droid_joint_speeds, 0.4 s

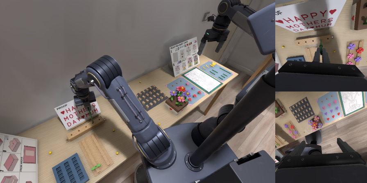R joints -36 7 -26 76 -17 100 8, 401 -250 522, 0 0 -100, 0 -100 0, 110. L joints 15 31 -23 90 -7 50 -24, 435 464 199, 0 0 -100, 11 -99 0, 7. Torso joints 595. Base. Camera -150 361 924, 65 -24 -73, -30 -95 4

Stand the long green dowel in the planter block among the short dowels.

[0.00, 0.00, 0.00, 0.00, 0.00, 0.00, 0.00, 0.00, -0.41, -0.02, 0.03, -0.26, -0.08, 0.40, 0.41, 1.00, 0.000, 0.000, 0.000, 0.000]
